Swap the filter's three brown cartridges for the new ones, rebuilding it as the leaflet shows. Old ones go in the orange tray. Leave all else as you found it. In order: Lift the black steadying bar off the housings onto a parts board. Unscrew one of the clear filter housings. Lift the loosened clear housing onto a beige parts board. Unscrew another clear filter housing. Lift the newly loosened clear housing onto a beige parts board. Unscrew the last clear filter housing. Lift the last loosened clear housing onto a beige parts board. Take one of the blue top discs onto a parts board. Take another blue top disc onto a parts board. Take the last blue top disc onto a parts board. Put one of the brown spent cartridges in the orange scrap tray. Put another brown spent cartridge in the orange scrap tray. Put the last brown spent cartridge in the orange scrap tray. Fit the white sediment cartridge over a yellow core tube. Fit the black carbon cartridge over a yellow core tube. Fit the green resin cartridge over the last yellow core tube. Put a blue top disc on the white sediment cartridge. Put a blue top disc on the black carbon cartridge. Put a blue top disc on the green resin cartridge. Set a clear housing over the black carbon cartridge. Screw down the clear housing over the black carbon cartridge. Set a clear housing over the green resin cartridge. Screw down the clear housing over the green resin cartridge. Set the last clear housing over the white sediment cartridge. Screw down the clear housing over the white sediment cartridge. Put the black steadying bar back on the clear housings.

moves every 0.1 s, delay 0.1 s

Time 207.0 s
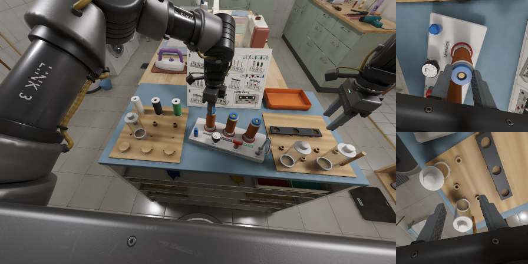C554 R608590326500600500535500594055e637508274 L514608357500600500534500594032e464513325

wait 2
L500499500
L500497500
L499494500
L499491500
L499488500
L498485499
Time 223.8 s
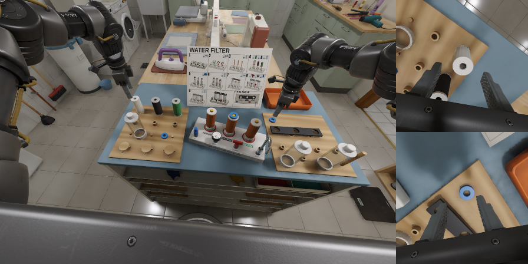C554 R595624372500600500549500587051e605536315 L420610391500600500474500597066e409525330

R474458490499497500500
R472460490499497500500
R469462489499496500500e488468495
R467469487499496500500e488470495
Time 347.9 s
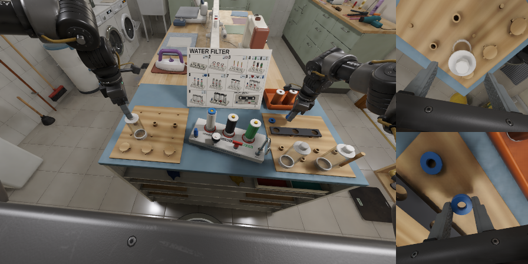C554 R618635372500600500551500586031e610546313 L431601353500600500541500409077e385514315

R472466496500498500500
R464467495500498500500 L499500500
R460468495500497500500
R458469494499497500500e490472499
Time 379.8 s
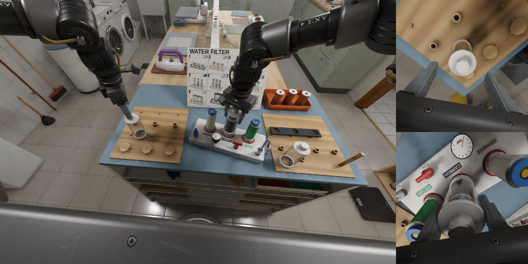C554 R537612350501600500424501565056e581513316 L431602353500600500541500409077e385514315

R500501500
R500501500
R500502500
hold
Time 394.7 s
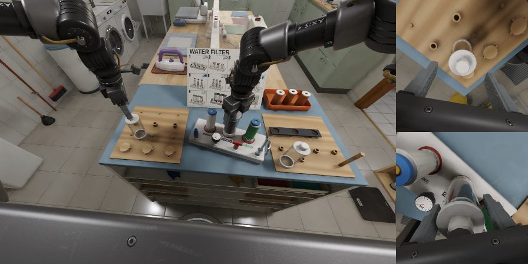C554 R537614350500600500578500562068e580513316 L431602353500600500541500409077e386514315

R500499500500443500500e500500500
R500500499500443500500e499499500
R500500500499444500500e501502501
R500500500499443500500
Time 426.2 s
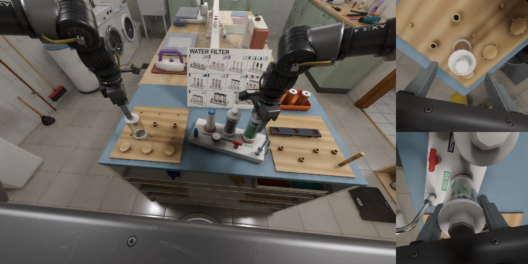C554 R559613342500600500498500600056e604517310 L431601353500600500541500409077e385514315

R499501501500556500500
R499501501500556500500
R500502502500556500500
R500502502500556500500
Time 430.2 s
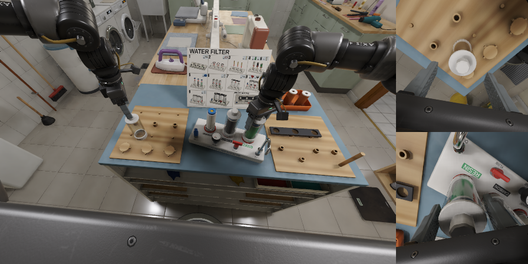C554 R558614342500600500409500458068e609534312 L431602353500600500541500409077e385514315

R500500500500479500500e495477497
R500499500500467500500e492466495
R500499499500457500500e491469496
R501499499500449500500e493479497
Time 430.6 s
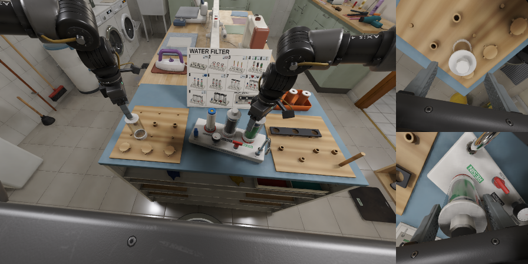C554 R558613342500600500428500430068e607526311 L431601353500600500541500409077e385514315

R500500500500444500500e496488498
R500500500500442500500
R500500500500442500500
R500500500500442500500
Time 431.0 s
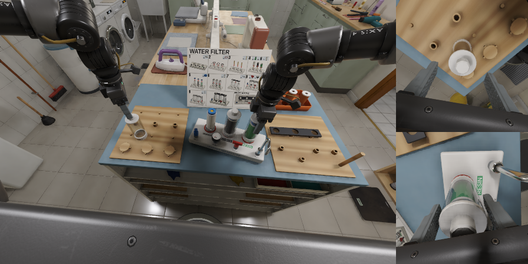C554 R559614342500600500496500400068e605520310 L431602353500600500541500409077e385514315

R500499500500441500500
R501499500500442500500
R500500500500442500500
R500500500500442500500
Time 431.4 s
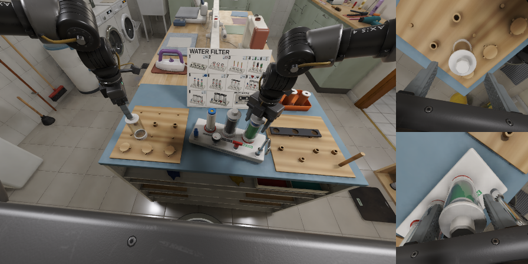C554 R559613342500600500569500428068e604518310 L431602353500600500541500409077e386514315

R500500500500442500500e495491498
R500499500500442500500e495489498
R500500499500442500500e495490498
R500500500501441500500e499496499
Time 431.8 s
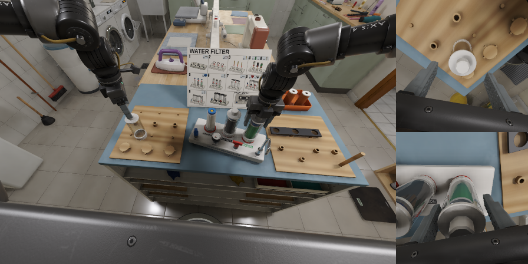C554 R559613342500600500600500499068e602515310 L431601353500600500541500409077e385514315

R500500500500441501500e502502500
R500500500500442500500
R500500500500442500500
R500500500500441500500e501501500
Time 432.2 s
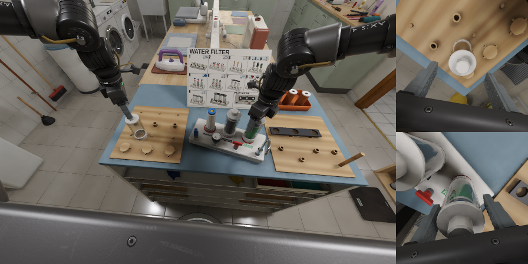C554 R558614342500600500570500571068e602514309 L431602353500600500541500409077e385514315

R500499500500441500500
R500500500500442500500
R500500500500443500500e501501500
R501500500500447500500e502503500
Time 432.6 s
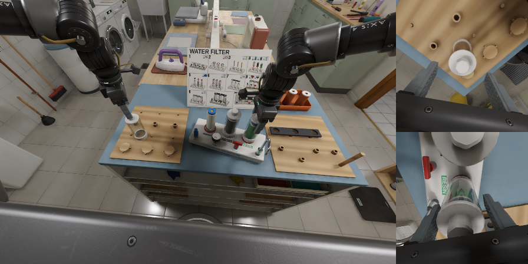C554 R558613342500600500497500600068e602513309 L431602353500600500541500409077e385514315

R500500500500454500500
R500499500500463500500
R499500499500474500500
R500500500500487500500
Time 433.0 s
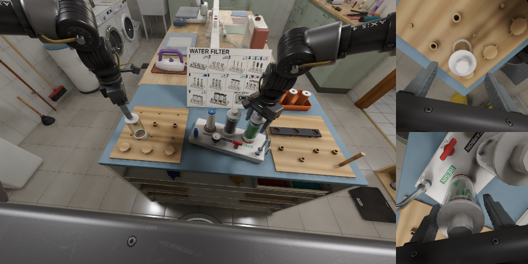C554 R558613342500600500442500581068e602513309 L431601353500600500541500409077e385514315

hold
hold
R500500500500500500500
R500500499500500500460
R500500499500500500460
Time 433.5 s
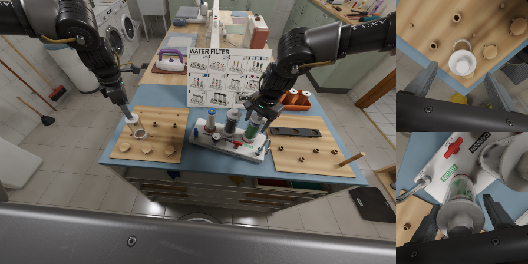C554 R558613342500600500436500577068e601513309 L431601353500600500541500409077e385514315

R500500500500500500460
R500499501500500500490
R500499500500500500490
R500500500500507500490
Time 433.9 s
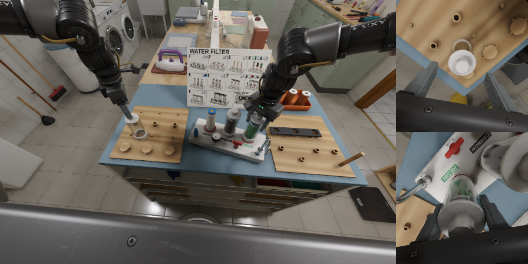C554 R559613342500600500436500577056e601513309 L431601353500600500541500409077e385514315

R500500500500516500500
R500500500500528500500
R500500500500538500500
R500500501500547500500
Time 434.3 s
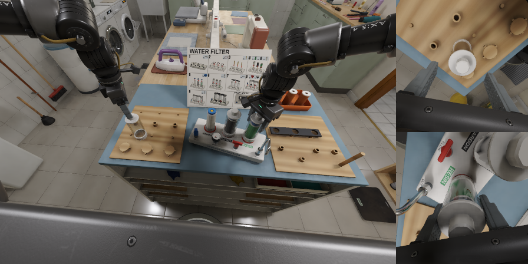C554 R559613342500600500459500591056e602514309 L431601353500600500541500409077e385514315

R500500501500553500500e503506501
R499500501500557500500e503506501
R499500501500559500500e504507501
R500500501500558500500e504508502
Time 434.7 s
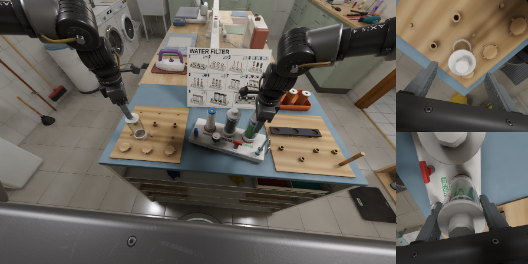C554 R559613342500600500530500595056e604516310 L431601353500600500541500409077e385514315

R500500502500559500500e504508502
R500500502500559500500e504508502
R500500502500558500500e503508501
R500501502500559500500e503508501
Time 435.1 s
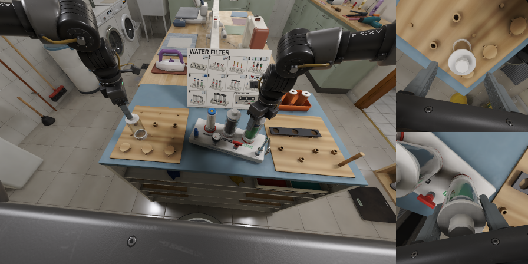C554 R559614342500600500589500545056e606520311 L431602353500600500541500409077e386514316

R500500502500559500500e503508501
R501500502500559500500e503507501
R501500502500558500500e499499500
R501500502500558500500e499497500
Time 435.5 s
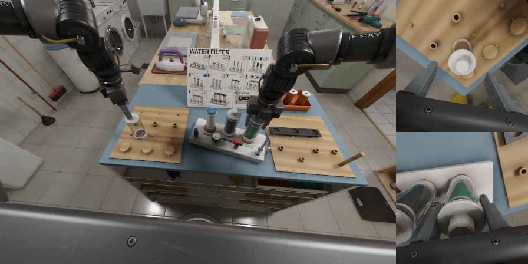C554 R558614342500600500594500466056e607523311 L431602353500600500541500409077e386514315

R501501502500558500500e500501500
R501501502500558500500e501503500
R502501502500558500500e499498499
R502501502500559500500e500498500
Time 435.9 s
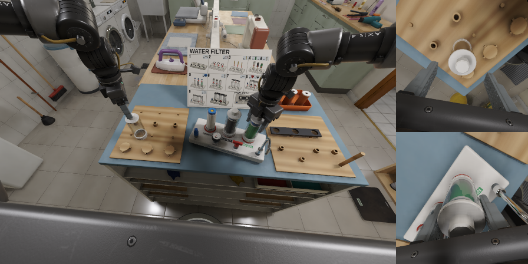C554 R558614342500600500542500409056e607523311 L431601353500600500541500409077e386514315

R502501502500559500500e502503500
R502501501500559500500e501500500
R502500501500559500500e499497499
R502500501500555500500e501499500
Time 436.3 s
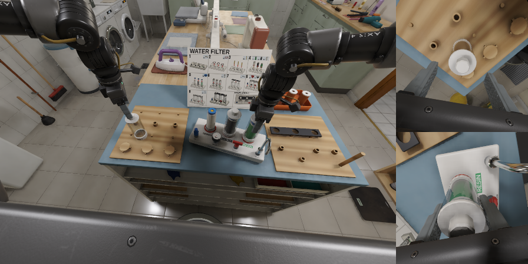C554 R558614342500600500463500407056e606523311 L431601353500600500541500409077e386514315

R502500501500550500500e502504500
R502500500500542500500e503505500
R502500500500532500500e502504500
R501500500500519500500
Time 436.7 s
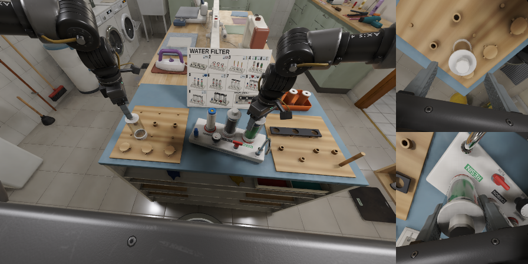C554 R558614342500600500415500448056e607523311 L431601353500600500541500409077e386514315

R501500500500508500500
R501500500500502500500
hold
hold
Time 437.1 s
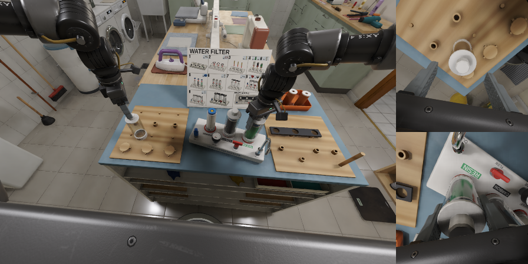C554 R558614342500600500409500459056e607524311 L431601353500600500541500409077e386514315

R501500500500499500514
R501500500500499500512
hold
hold
R500500499500497500500
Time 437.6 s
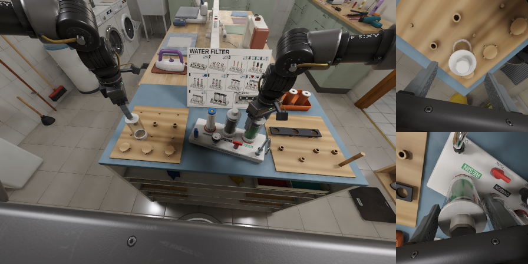C554 R559614342500600500409500458069e607524311 L431601353500600500541500409077e385514315

R500500499500490500500
R500500500500479500500
R500500500500467500500
R500500500500457500500e498493499
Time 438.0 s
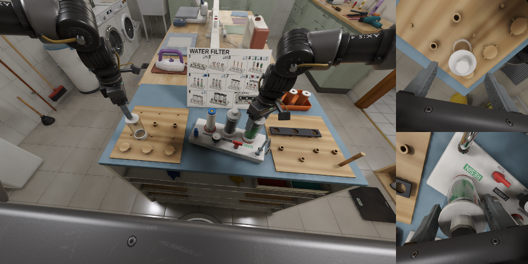C554 R559614342500600500416500446068e607524311 L431601353500600500541500409077e386514315

R500500500500449500500e497491498
R500499500500444500500e497491498
R500499499500442500500e497492499
R500499500500441500500e497491499
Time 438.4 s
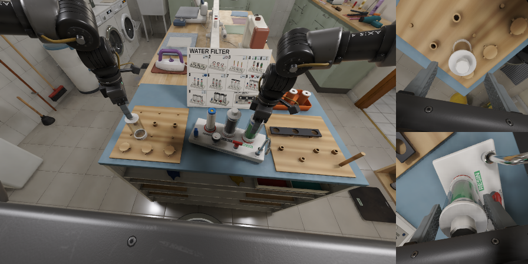C554 R559614342500600500466500406068e606521311 L431601353500600500541500409077e385514315

R500501500500441500500e496491499
R500500500500442500500e496492498
R500499500500442500500e496491498
R500500499500442500500e496492499
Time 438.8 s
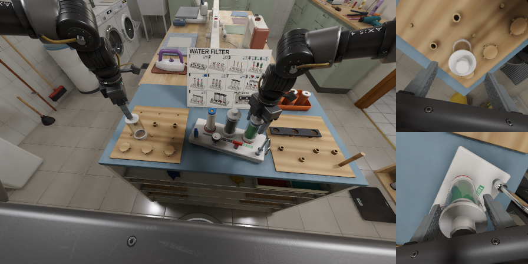C554 R558614342500600500545500411068e604518310 L431601353500600500541500409077e385514315

R500500500501442500500e496491499
R501500500500441500500e496491498
R500500500500441500500
R500500500500442500500e501501500
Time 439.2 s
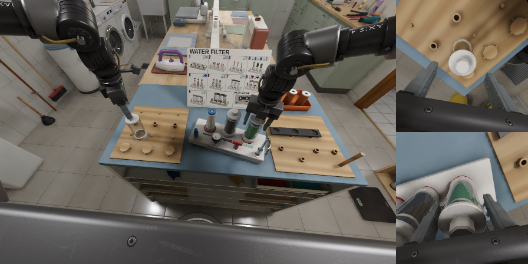C554 R559614342500600500595500470068e602515310 L431602353500600500541500409077e385514315

R500500500500442500500
R501500500500442500500
R500500500500441500500e501500499
R500499499500441500500e502502499
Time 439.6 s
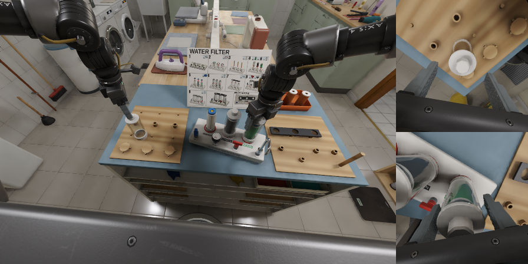C554 R559614342500600500588500547068e602514310 L431602353500600500541500409077e385514315

R500500499500441500500e500499499
R500499500500442501500e501500500
R500500500500442500500e502501501
R500500500500443500500e500499500
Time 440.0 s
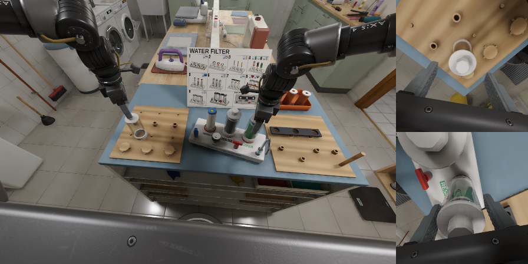C554 R559614342500600500527500596068e602514309 L431601353500600500541500409077e385514315

R500500500500447500500e498497500
R499500500500454500500e502503500
R500500500500463500500e503504500
R500500500500474500500
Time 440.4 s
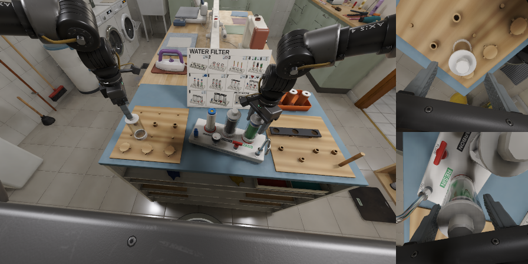C554 R559614342500600500456500590068e602514310 L431602353500600500541500409077e386514315

R501499500500487500500
R500499500500496500500
hold
hold
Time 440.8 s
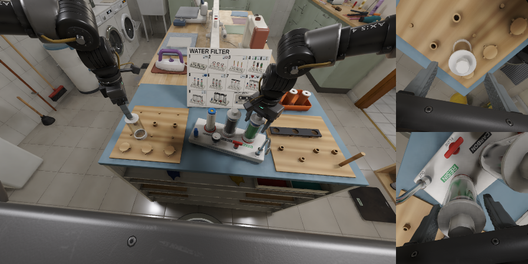C554 R559614342500600500436500577068e602514309 L431601353500600500541500409077e385514315

R500500500500500500460
R500500500500500500460
R500500500500500500460
R500500500500500500490
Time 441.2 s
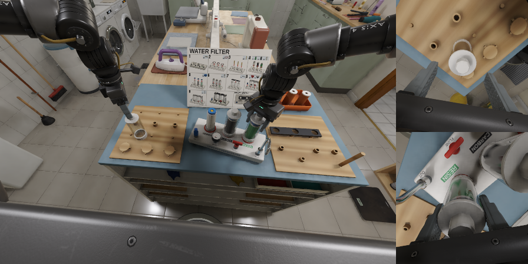C554 R559614342500600500436500577056e602514310 L431601353500600500541500409077e385514315

R500500500500500500490
R500500500500506500490
R500500500500515500500
R500500500500528500500
R500500500500539500500
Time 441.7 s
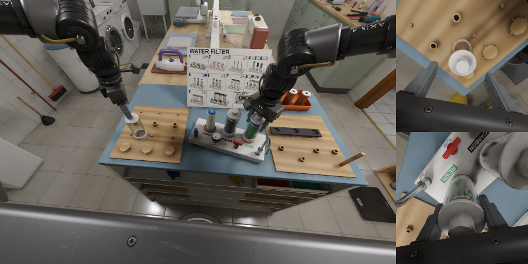C554 R559614342500600500443500582056e602515310 L431601353500600500541500409077e385514315

R500501500500548500500
R500501500500554500500
R499501501500557500500e503507501
R499500501500559500500e503506501
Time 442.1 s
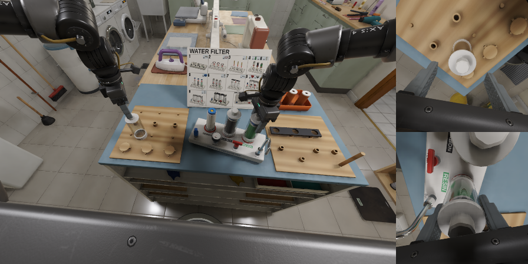C554 R559614342500600500501500600056e604518310 L431601353500600500541500409077e385514315

R499500501500558500500e503507502
R499500502500558500500e504508502
R500501502500558500500e503508501
R500501502500559500500e503508501
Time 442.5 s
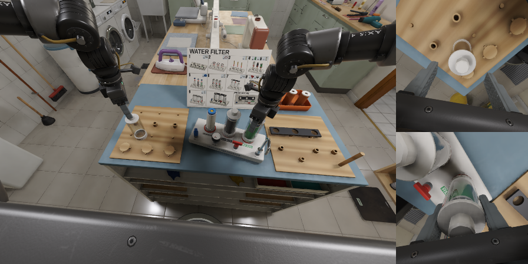C554 R559614342500600500572500569056e606521311 L431602353500600500541500409077e385514315

R500501502500559500500e503508501
R500501503500558500500e500501501
R501501503500558500500e499498500
R501501503500558500500
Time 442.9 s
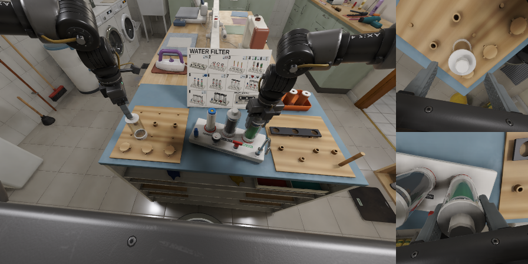C554 R558614342500600500600500496056e607523311 L431601353500600500541500409077e386514315

R501500503500559500500
R501500503500559500500e500500500
R502500502500559500500e498495499
R502501502500559500500e500498499
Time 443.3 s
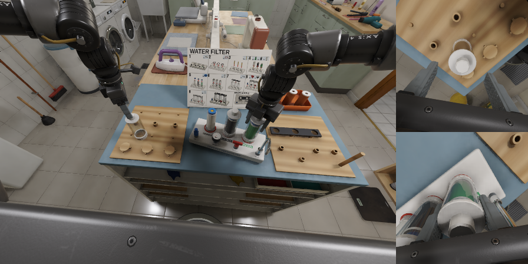C554 R558614342500600500567500425056e607524311 L431601353500600500541500409077e386514315

R502501502500559500500e502504500
R502501502500558500500e500498500
R502501502500558500500e500497500
R502501501500558500500e502501500
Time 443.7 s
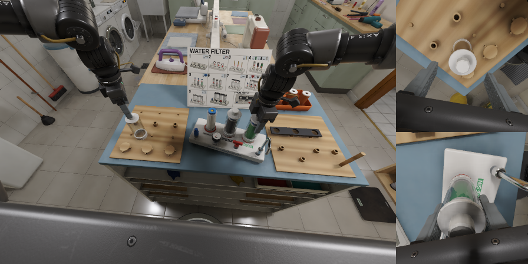C554 R558614342500600500493500400056e606523311 L431601353500600500541500409077e386514315

R502501501500556500500e503504500
R502501501500551500500e500497499
R502501500500541500500e499495499
R502501500500532500500
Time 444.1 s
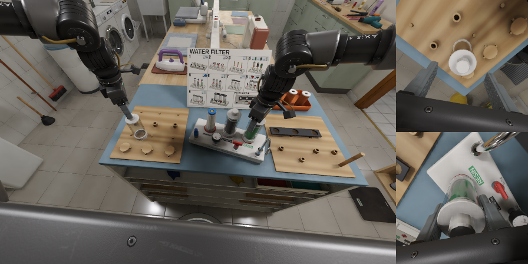C554 R558615342500600500426500433056e606524311 L431602353500600500541500409077e386514315

R502500500500519500500
hold
R502500500500502500500
hold
